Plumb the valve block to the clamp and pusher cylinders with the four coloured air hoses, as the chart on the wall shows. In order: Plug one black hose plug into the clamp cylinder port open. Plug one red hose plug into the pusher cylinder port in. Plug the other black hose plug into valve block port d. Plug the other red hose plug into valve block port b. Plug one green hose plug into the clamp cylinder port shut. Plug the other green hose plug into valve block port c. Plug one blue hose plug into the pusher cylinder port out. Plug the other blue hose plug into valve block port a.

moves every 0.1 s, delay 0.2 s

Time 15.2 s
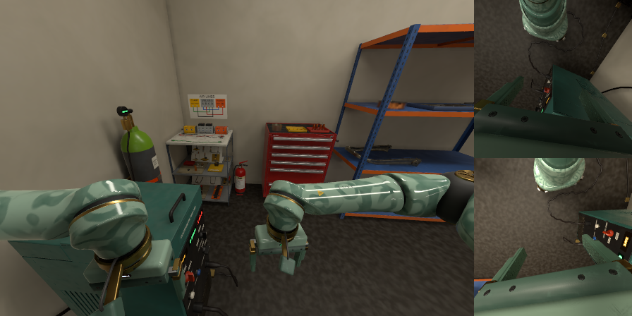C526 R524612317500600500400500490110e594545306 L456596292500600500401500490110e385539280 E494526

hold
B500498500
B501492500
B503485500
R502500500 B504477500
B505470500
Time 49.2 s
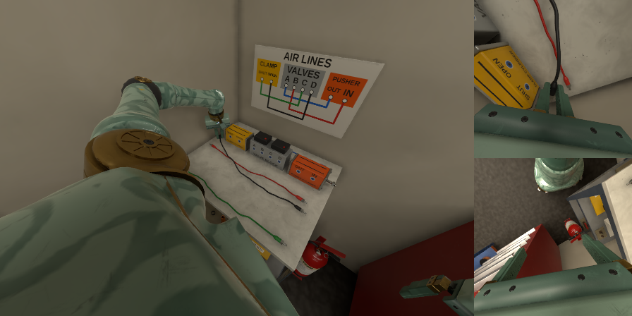C545 R590605248500600500448500585110e609533181 L476628417503599514401505488012e435547355 E559545

L516503489500531502500
L522510492500529502500
L527516495500527501500
L526519498501521501500
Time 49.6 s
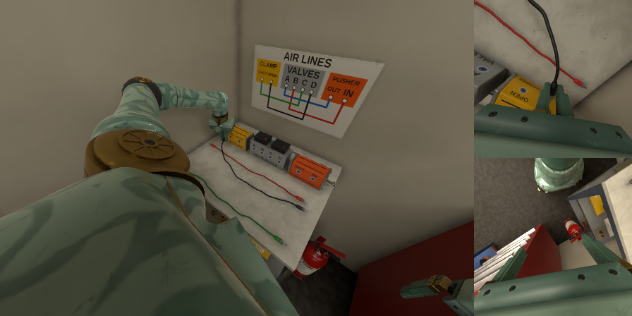C545 R590605248500600500448500585110e609533181 L483629412506599512406501534012e436547355 E559545

L521518500501513501500
L512511501500506500500e513505503
L504503500500502500500
hold
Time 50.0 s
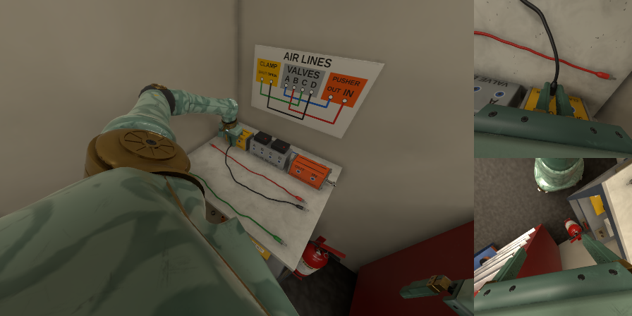C545 R590605248500600500448500585110e609533181 L493637411507599510421500561012e444553357 E559545

hold
hold
hold
hold
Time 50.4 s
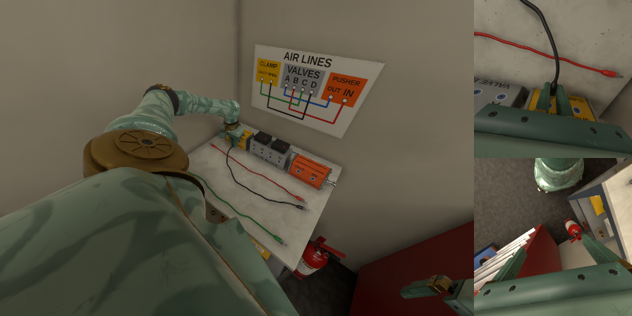C545 R590605248500600500448500585110e609533181 L494637411507599510422499563012e445552358 E559545

L499499500
L498499500
hold
hold
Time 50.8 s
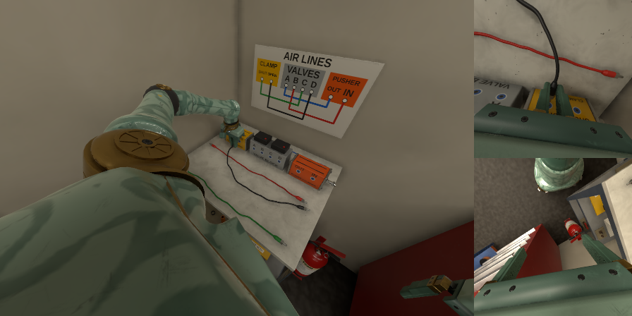C545 R590605248500600500448500585110e609533181 L494637411507599510422500563012e445552358 E559545

hold
L501499500
L503499501500501499500
L504499501
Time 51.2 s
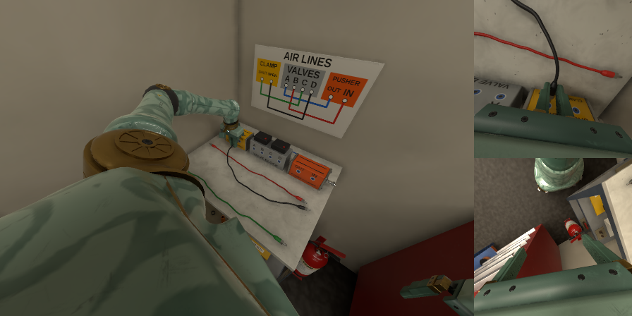C545 R590605248500600500448500585110e609533181 L494637411507599510422500563012e445552358 E559545

L503500502
L503500503
L503499503
L504499503
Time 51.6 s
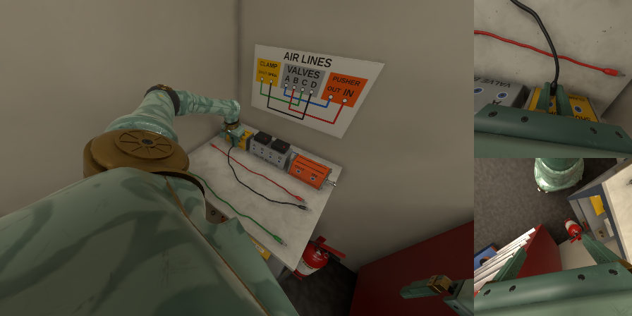C545 R590605248500600500448500585110e609533181 L495637412508599509423500563012e446553358 E559545

L504499504
L504500504
L505500504
L505500504
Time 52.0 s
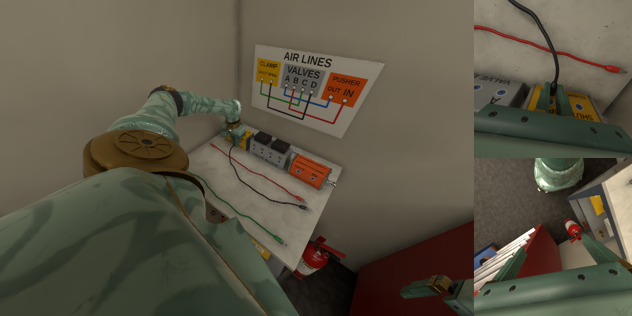C545 R590605248500600500448500585110e609533181 L496637414508599509423500563012e448554359 E559545

L505500505
L505500505
L506501506
L507500507
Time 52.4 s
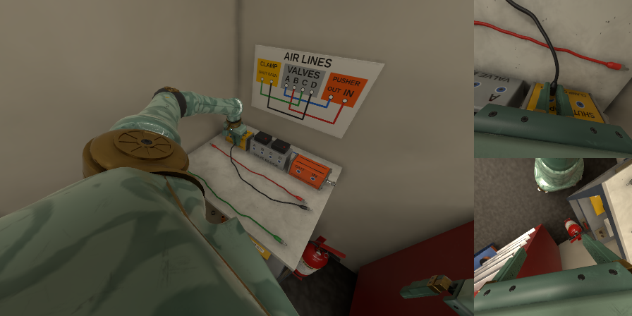C545 R590605249500600500448500585110e609533181 L497637415507599509423500563012e451555359 E559545

L507500508
L507500508
L501500501501500500500
hold
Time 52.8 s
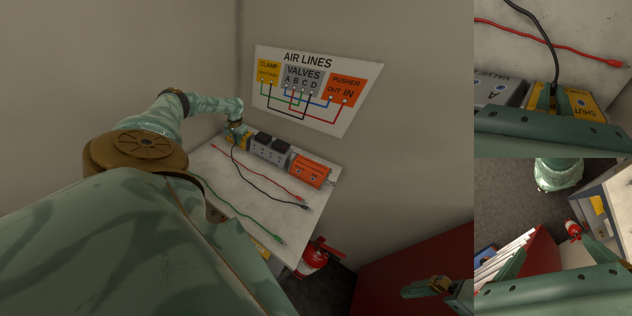C545 R590605249500600500448500585110e609533181 L498637416507599508423500563012e453556360 E559545

L501500500501500499500
hold
L502500501
hold
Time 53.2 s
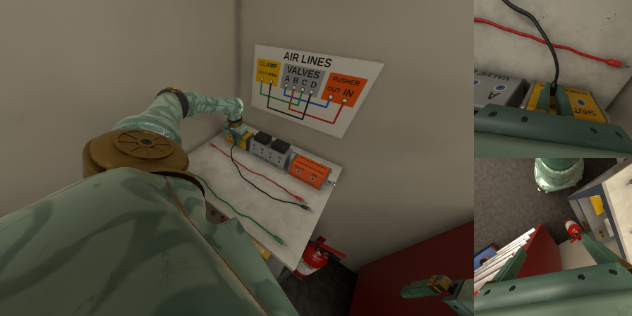C545 R590605248500600500448500585110e609533181 L498637416506599509423499563012e452555359 E559545

L502500500501500499500
L501500498
L499500497
L499500497500501499500
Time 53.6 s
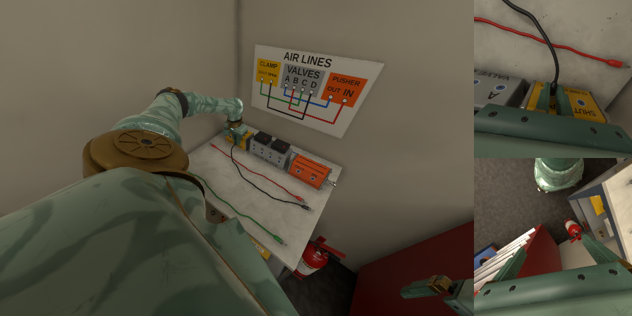C545 R590605248500600500448500585110e609533181 L498637416507599510422499563012e451555359 E559545

hold
hold
L500499497499500500520
L500499498
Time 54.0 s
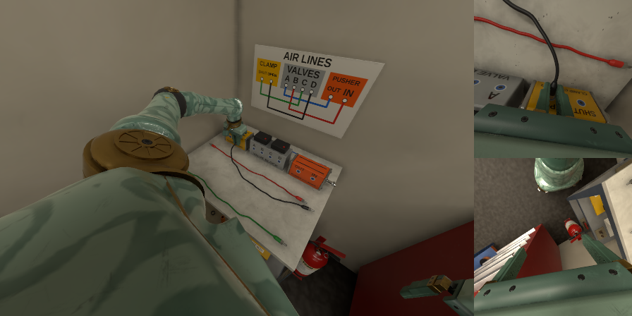C545 R590605248500600500448500585110e609533180 L498637416508599510422500563012e450555359 E559545

L500499499
L500498499
L496491493500501500500
L493481485500503500500
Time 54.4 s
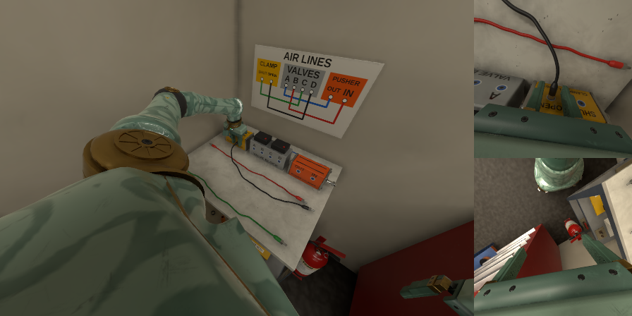C545 R590605248500600500448500585110e609533181 L498637415508599510422500563032e450555359 E559545

L500477472500510500500
L514480460500518500497
L529488456500524500507
L539496456499528500500
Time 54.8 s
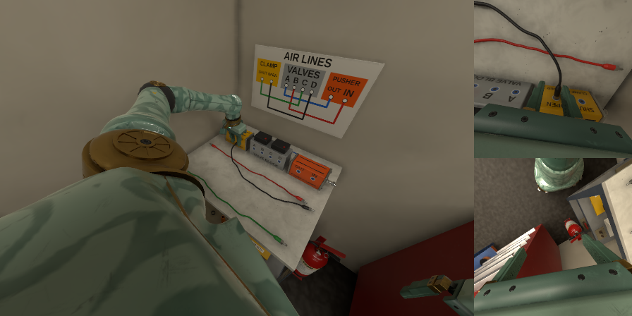C545 R590605248500600500448500585110e609533181 L498630407509599509429500571032e443550357 E559545

L544499456499529500500
L544499454499530500497
L543499455500530500500
L541500456500529500500
